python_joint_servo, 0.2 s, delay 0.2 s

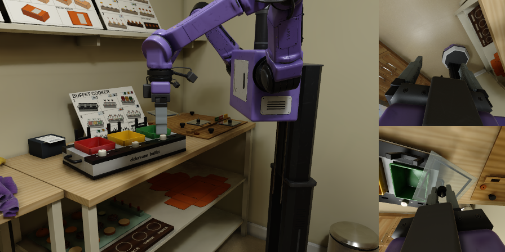R joints 145 -13 -30 117 53 -50 -13, 425 -375 179, -1 -1 -100, -42 -91 1, 23. L joints 168 35 2 114 -21 -71 37, 441 340 270, 0 0 -100, 0 -100 0, 94. Torso joints 844. Base. Camera 453 1180 472, -10 -97 -24, -99 11 1
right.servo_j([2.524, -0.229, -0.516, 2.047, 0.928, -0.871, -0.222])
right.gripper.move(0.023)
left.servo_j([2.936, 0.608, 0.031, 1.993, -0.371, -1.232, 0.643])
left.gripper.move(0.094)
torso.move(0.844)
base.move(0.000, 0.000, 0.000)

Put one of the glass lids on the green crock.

right.servo_j([2.544, -0.212, -0.209, 1.947, 0.678, -0.798, -0.053])
right.gripper.move(0.000)
left.servo_j([2.936, 0.606, 0.033, 1.993, -0.369, -1.233, 0.644])
